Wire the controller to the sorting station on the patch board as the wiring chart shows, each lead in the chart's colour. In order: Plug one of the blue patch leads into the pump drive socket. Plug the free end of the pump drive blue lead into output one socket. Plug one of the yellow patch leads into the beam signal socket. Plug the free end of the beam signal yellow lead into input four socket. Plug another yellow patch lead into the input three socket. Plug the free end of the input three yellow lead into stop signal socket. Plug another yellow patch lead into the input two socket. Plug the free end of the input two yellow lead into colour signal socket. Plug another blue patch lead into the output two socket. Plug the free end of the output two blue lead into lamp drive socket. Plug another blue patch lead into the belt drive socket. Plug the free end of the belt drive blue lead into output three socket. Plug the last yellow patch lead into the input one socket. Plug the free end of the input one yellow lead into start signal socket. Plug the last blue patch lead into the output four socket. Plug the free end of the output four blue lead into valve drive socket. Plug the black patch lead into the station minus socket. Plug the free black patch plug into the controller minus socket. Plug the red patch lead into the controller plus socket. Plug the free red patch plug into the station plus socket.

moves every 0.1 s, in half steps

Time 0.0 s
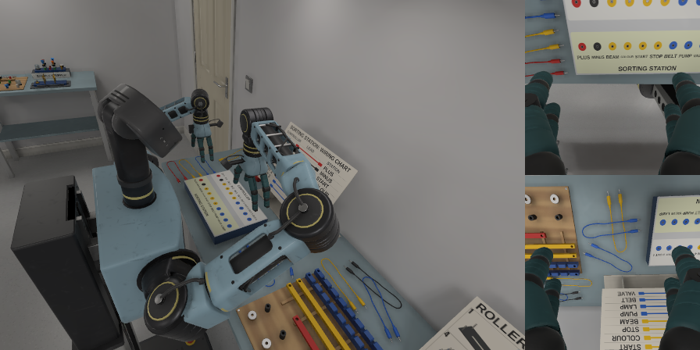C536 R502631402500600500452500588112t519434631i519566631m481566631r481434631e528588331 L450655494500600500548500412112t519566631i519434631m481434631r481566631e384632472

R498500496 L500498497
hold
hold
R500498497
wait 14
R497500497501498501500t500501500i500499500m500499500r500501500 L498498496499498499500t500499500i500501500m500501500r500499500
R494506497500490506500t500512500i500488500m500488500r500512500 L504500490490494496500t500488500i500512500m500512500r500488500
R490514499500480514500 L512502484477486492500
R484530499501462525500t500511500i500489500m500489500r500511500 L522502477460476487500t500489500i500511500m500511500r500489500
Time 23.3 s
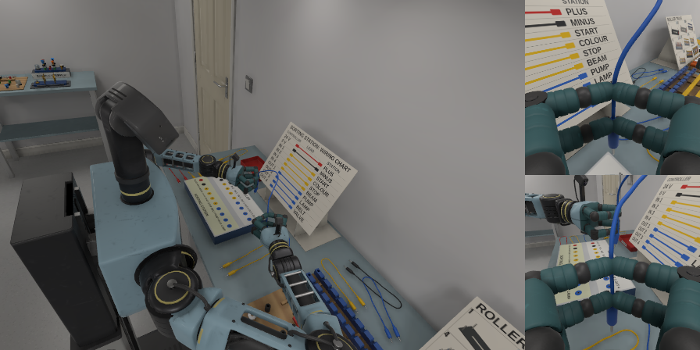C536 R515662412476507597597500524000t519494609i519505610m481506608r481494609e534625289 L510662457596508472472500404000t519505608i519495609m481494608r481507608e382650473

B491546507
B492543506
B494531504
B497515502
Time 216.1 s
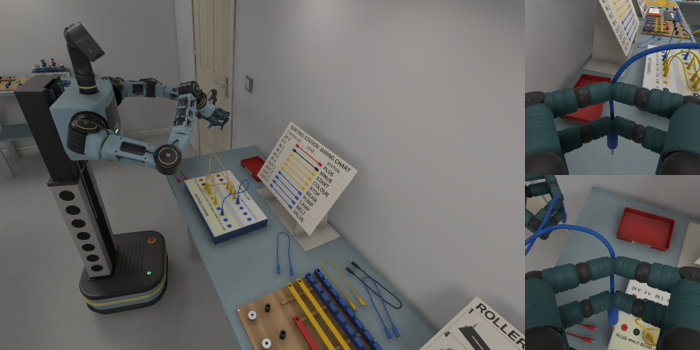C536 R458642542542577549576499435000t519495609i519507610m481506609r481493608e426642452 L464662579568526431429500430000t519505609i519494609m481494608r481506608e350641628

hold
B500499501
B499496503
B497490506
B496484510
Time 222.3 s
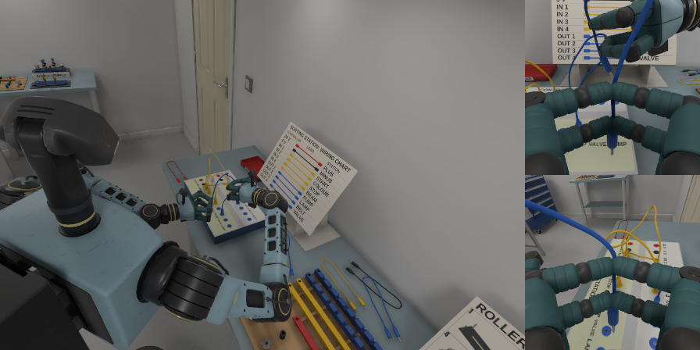C536 R487667453431521570572508569000t519496609i519506610m481506609r481494608e518675340 L471674433587507549549500413000t519505609i519494609m481494608r481506609e352650427

R582602536531546508500
R541588547518538501500
R500566558510526498500
R476542560
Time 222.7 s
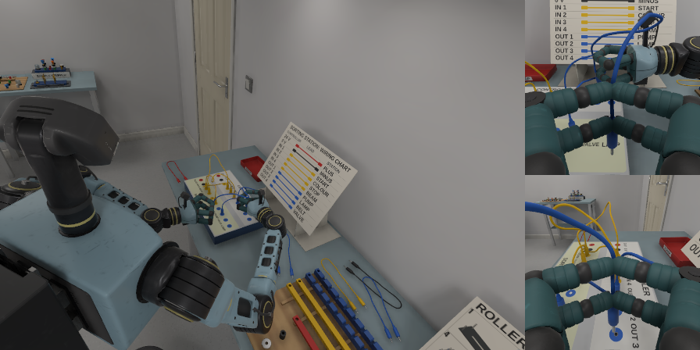C536 R497683461448507585585501552000t519496609i519506610m481506608r481494608e508682340 L472675432587507549550500413000t519505609i519494609m481494609r481506609e354652427

R471522557
R474510547
R478504537 Lt500493494
R485502522
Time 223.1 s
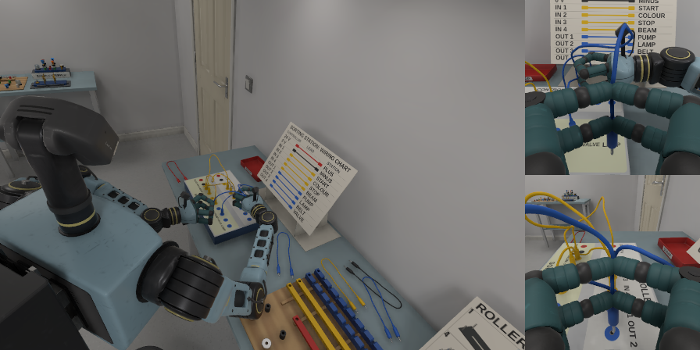C536 R493686470450506586586500550000t519496609i519506610m481506609r481494608e503681348 L472675432587507549550500413000t519505609i519494609m481493609r481507609e354652427

R492500509
Rt500511490i500482483m500484485r500515486
R499498499500502500500t500509493i500486488m500488490r500512490
Rt500507495i500489491m500491493r500509493
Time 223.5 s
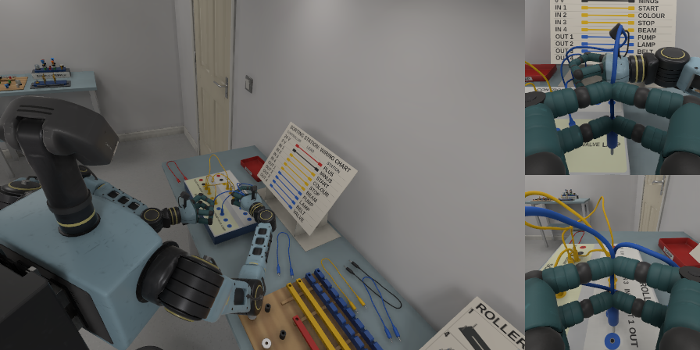C536 R492686471450507586587500550000t519495609i519506610m481506609r481494608e502680349 L472675432587507549549500413000t519505609i519494609m481493609r481507609e354652427

hold
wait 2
L499500499
R499498499
hold
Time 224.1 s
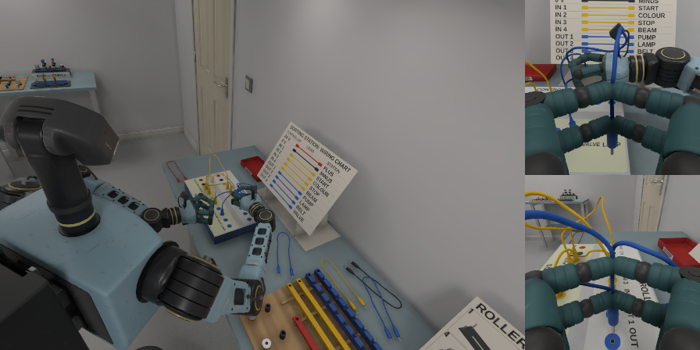C536 R492686472451507587587500550000t519495609i519507610m481506609r481494608e502681349 L472675432587507549549500413000t519505609i519494609m481493609r481507609e354652427

hold
hold
R500508494 L499498499
R501518490
R500522492
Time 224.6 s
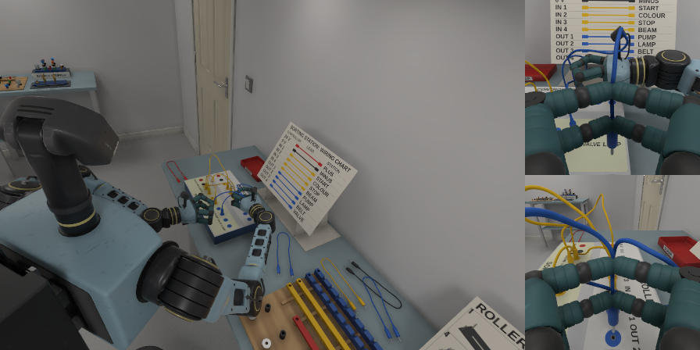C536 R492688471451507587587500550000t519495609i519507610m481506609r481494608e502681348 L472675432587507549549500413000t519505609i519494609m481493609r481507609e354652427

R497518497
R496514502
R494512503
R497510500
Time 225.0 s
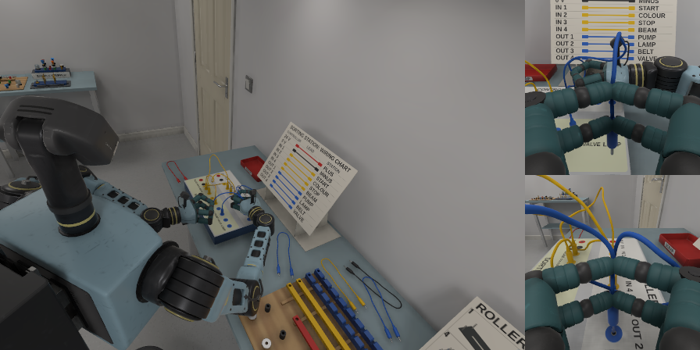C536 R492691471451507587587500550000t519495609i519507610m481506609r481494608e500681349 L472675432587507549549500413000t519505609i519494609m481493609r481507609e354652427

R501506496
R507504487
R509506481t500508494i500487490m500490492r500510492
R508510483t500509492i500485487m500488489r500512490
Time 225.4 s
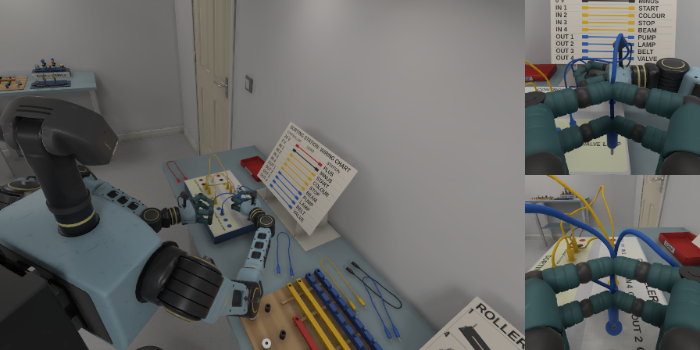C536 R492691470451507587587500550000t519495609i519506610m481506609r481493609e501682348 L472675432587507549549500413000t519505609i519494609m481493609r481507609e354652427

R507516487t500510491i500483485m500486487r500514487
R504520493t500512490i500482483m500484485r500515486
R504522496t500513488i500481480m500482482r500517483
R501526496t500514487i500479478m500481480r500518481
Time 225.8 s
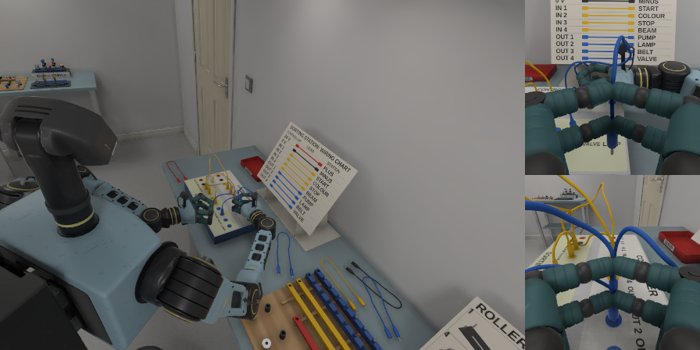C536 R493693469450506587587500550000t519496609i519506610m481506609r481494609e500682348 L472675432587507549549500413000t519505609i519494609m481493609r481507609e354652427

R501530496
hold
hold
hold
hold
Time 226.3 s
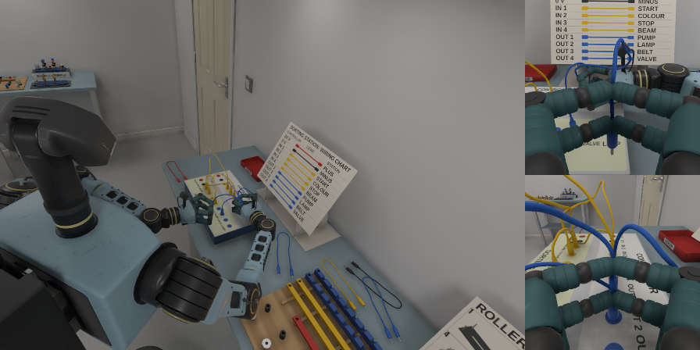C536 R493694469451506587587499550000t519496609i519506610m481506609r481493609e500682348 L472675431587507549549500413000t519505609i519494609m481493609r481507609e354652427

R503514497
R503508497
R503500497
R501496496 L500500500
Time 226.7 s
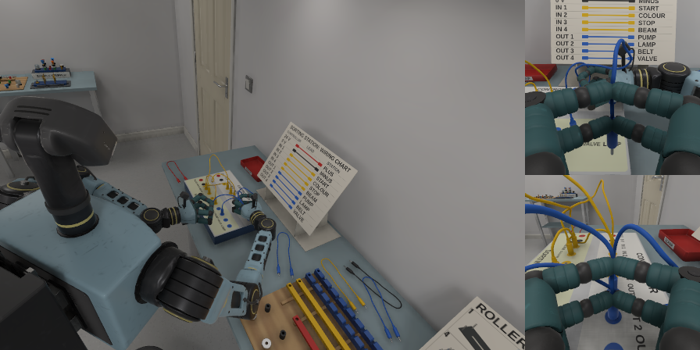C536 R493694469450507587587500550000t519496609i519506610m481506609r481493609e500682348 L472675432587507549549500413000t519505609i519494609m481493609r481507609e354652427

hold
R500498497t500513487i500480479
Rt500508491i500485485m500486486r500513487
Rt500498497i500498494m500498495r500502495
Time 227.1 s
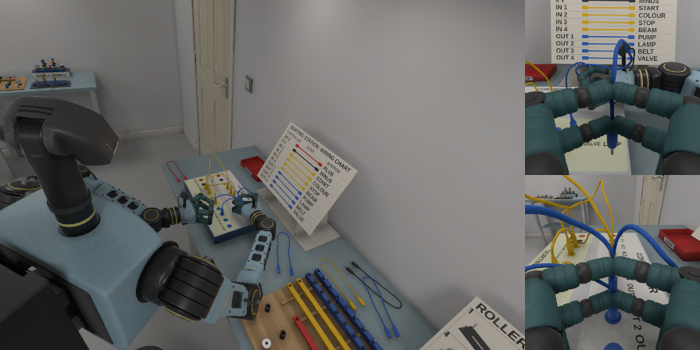C536 R493694469451507587587500550000t519495609i519506610m481506609r481493609e500682347 L472675432587507549550500413000t519505609i519494609m481493609r481507609e354652427

Rt500491500i500507499m500507499r500493500
Rt500490501i500510500m500509500r500491501
Rm500509502r500491502
Rt500496501i500505501m500505501r500495501
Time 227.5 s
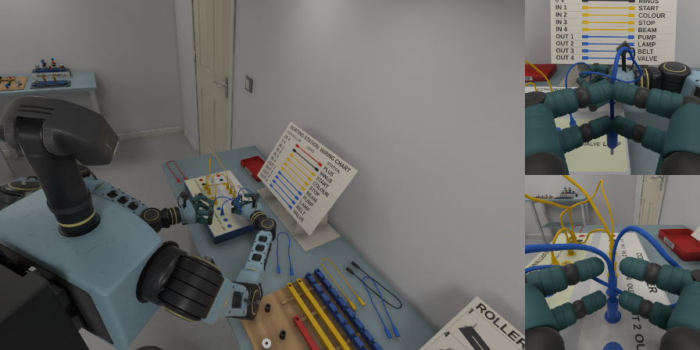C536 R493694469451507587587500550013t519485609i519514609m481514609r481485609e500682347 L472675432587507549549500413000t519505609i519494609m481493609r481507609e354652427

Rt500499500r500499500
R500498497t500494500i500506500m500506500r500494500
R503498491t500486505i500515505m500515505r500486505
R507496484t500476516i500527520m500527520r500473520
R509496479t500472521i500526521m500526521r500474521
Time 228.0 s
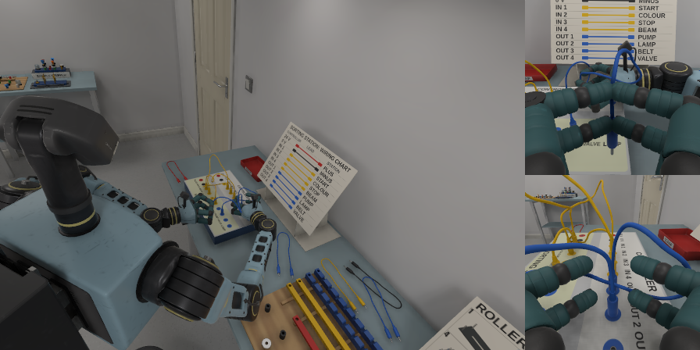C536 R494694468451507587587500549038t519472615i519527615m481527615r481473615e501683346 L472675432587507549549500413000t519505609i519494609m481493609r481507609e354652427

R513494474i500519515r500481515 L498500496e504494504
R515492470i500513507m500514507r500486507 L494502480
R517488467t500495502r500492502 L486504459
R519484463i500505501m500505501 L474508429
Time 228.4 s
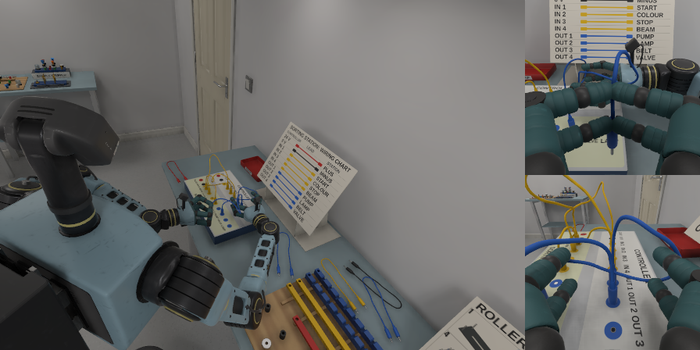C536 R497693463451507587587500549080t519451631i519548631m481548631r481451631e503684341 L471675429587507549549500413000t519505609i519494609m481493609r481507609e354652427

R521482460i500502500 L465512403
R524480454 L458516381t500492494i500512491m500510492r500490492e504542479
R527476448 L460518379t500491492i500514488m500512489r500488489e511548474
R532470440 L484524430t500490491i500515486m500514487r500486487e515534484
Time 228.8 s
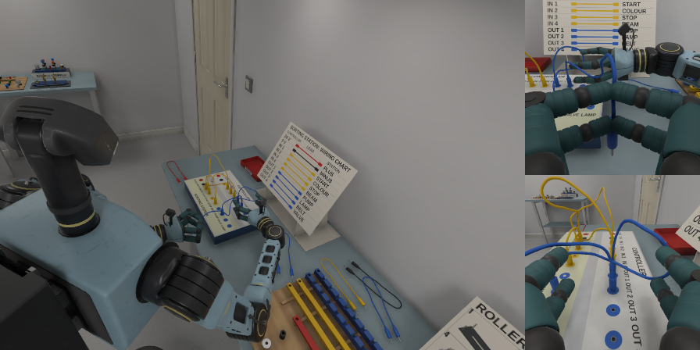C536 R501689455451507587587500549084t519449631i519550631m481550631r481450631e506685334 L464678411587507549550500413000t519505609i519494609m481494609r481506609e354658423

R535462434 L514528497t500488489i500517484m500516485r500485485e518514495
R540452425 L541528564t500489490i500516485m500515486r500485486e520490511
R543444422e538484431 L557522603t500491493i500513489m500512490r500488490e522478518
R536452435 L564516618t500490492i500515487m500514488r500486488e527474520
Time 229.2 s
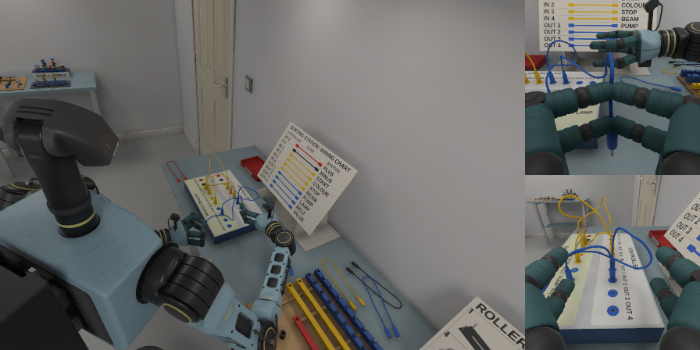C536 R508682443451507587587500549084t519450631i519550631m481550631r481450631e511684322 L470683416587506549550500413000t519505609i519494609m481494609r481506609e357659424

R527464451 L566512617t500489490i500517485m500515486r500485486e536478517
R521470457 L564510599t500487488i500518482m500517483r500483483e543484513
R524468451 L557508579t500486487i500520480m500518481r500482481
R527464445 L551506557
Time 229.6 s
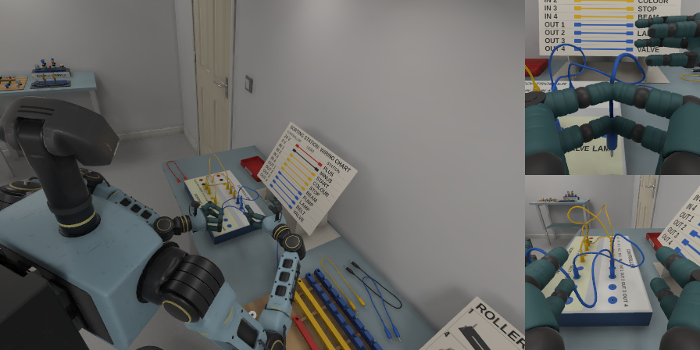C536 R513675434451507587587500549084t519450631i519550631m481550631r481450631e515681314 L481685435587506549549500413000t519505609i519494609m481494609r481506609e364656426

R528464444 L548504542
R523470455 L542502531
R516478468 L535502524
R508488483 L522500515
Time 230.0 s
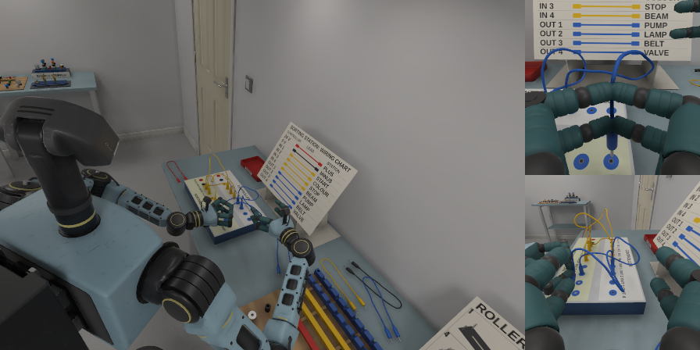C536 R518670426451507587587500549084t519450631i519550631m481550631r481450631e517679308 L489686441587507549549500413000t519505609i519494609m481494609r481506609e370656426

R501494493 L509500505
Lt500487488i500518482m500517483r500483483
Lt500490491i500515486m500514487r500486487
Lt500492494i500511491m500510492r500490492
Lt500493495i500510492m500509493r500491493
hold
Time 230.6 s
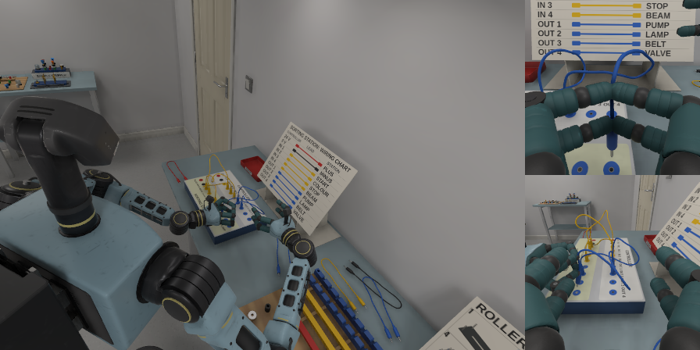C536 R518670425451507587587500550084t519450631i519550631m481550631r481450631e517679307 L491686442587507549549500413000t519505609i519494609m481494609r481506609e372656426

hold
L496498499
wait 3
L490510496
L483518492
L486522492
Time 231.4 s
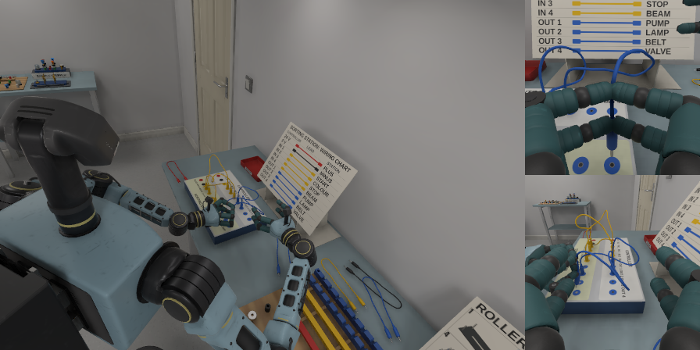C536 R518670425451507587587500550084t519450631i519550631m481550631r481450631e517679307 L490688442587507549549500413000t519505609i519494609m481494609r481506609e371657426

L494518497
L501514501
R499500499 L503512503
L500510500
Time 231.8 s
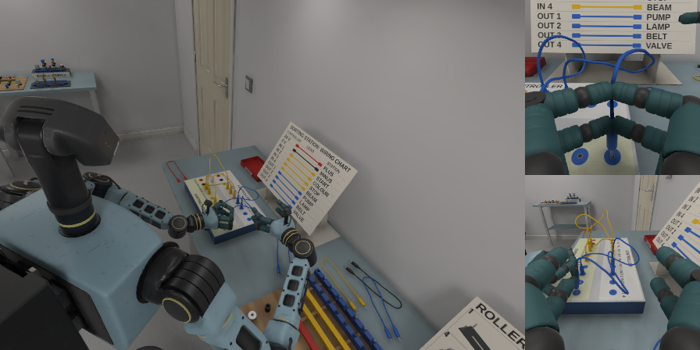C536 R518670425451507587587500550084t519450631i519550631m481550631r481450631e517679307 L489691442587507549549500413000t519505609i519494609m481494609r481506609e371659425

L496506496
L487504493e497496503
L483506492t500492494i500512491m500510492r500490492
L483510492t500491492i500514488m500512489r500488489
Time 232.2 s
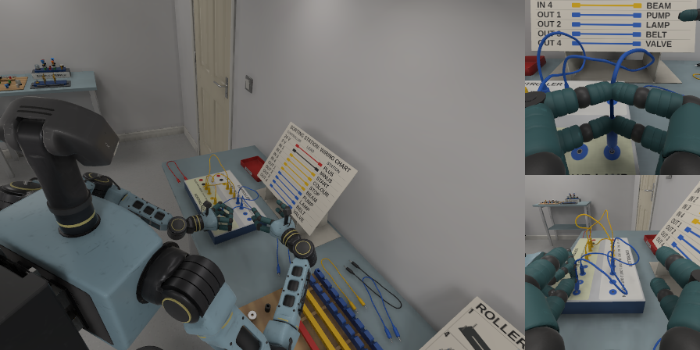C536 R518670425451507587587500550084t519450631i519550631m481550631r481450631e517679307 L488691441587507549550500413000t519505609i519494609m481493609r481506609e371659425

L487514493t500490491i500515486m500514487r500486487
L490520496t500488490i500517484m500516485r500484485
L494522497t500487489i500518482m500518483r500483483
L494526497t500486487i500520480m500519480r500481481
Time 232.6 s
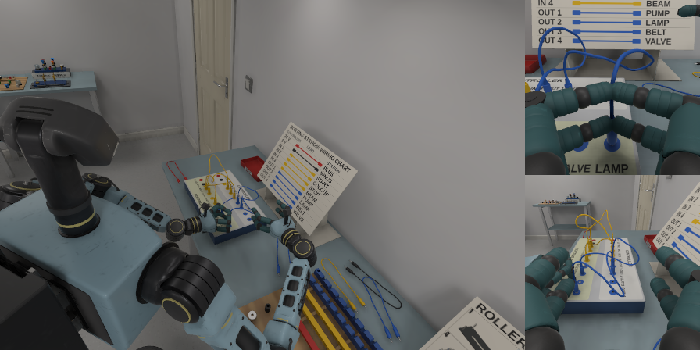C536 R518670425451507587587500550084t519450631i519550631m481550631r481450631e517679307 L487693440587506549550500413000t519504609i519494609m481493609r481506609e370660424

L494528497
L496520499
hold
Lr500481480
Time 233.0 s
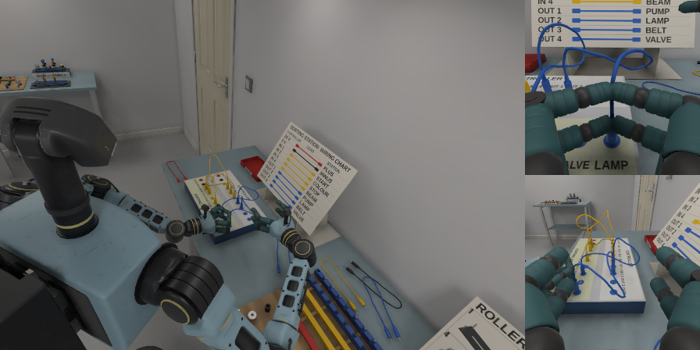C536 R518670425451507587587500550084t519450631i519550631m481550631r481450631e517679308 L487694440587506549550500413000t519504609i519494609m481493609r481506609e370661424

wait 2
L496514499
L496508499
L496502499
L496496499
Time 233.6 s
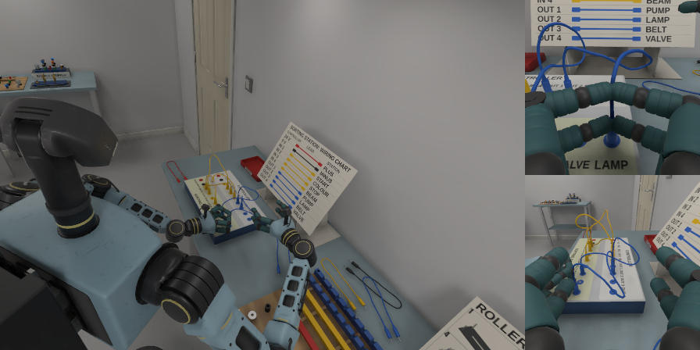C536 R518670425451507587587500550084t519450631i519550631m481550631r481450631e517679308 L487694440587507549549500413000t519504609i519494609m481493609r481506609e370660424

hold
L496498499t500487487m500519480
Lt500492491i500514486m500514486r500487486
Lt500502497i500502495m500502495r500498495
